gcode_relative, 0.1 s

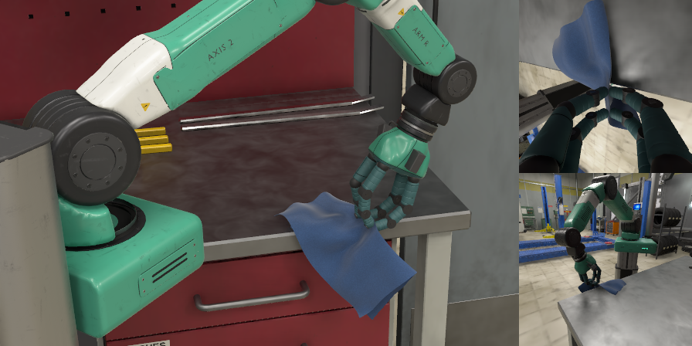R 490 -168 906, -37 31 -87, 67 -56 -49, 0, tips 18 -3 146, 18 12 145, -18 13 145, -18 -2 145. Camera -613 -727 1533, 75 52 -41, 56 -83 -3

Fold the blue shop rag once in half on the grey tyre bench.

G4 P0
